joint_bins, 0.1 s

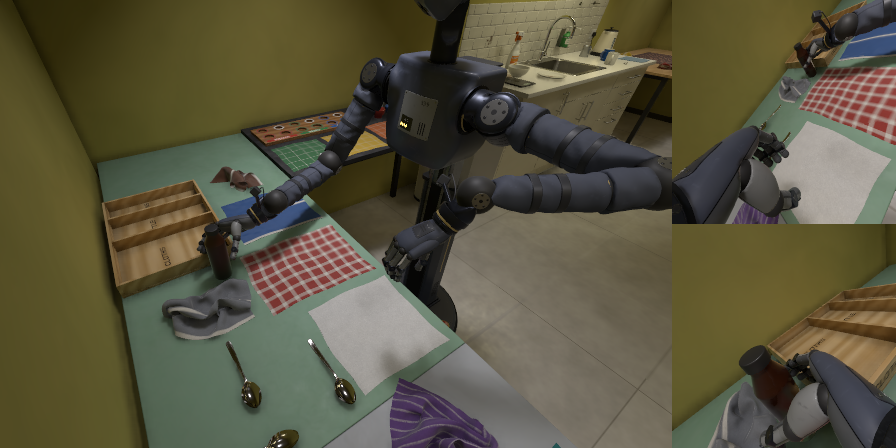R joints 28 9 -30 74 -25 -38 122, 728 -120 92, 70 53 -47, 61 -79 1, 88, tips 15 -5 125, 21 98 125, 4 98 125, -12 99 122, -28 98 106. L joints 32 89 -43 132 70 -47 21, 418 299 203, 0 0 -100, -89 46 0, 44, tips 15 -17 124, 21 -77 125, 4 -76 125, -12 -77 122, -27 -80 110. Torso joints 748. Base. Camera 860 634 732, -47 -64 -61, -82 58 2

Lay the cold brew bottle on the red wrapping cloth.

128 128 128 128 128 128 128 179 128 131 128 128 126 128 128 125 128 128 125 128 128 126 128 128 128 128 128 128 128 128 119 128 128 128 128 128 128 128 128 128 128 128 128 128 128 128 128 128 128 128
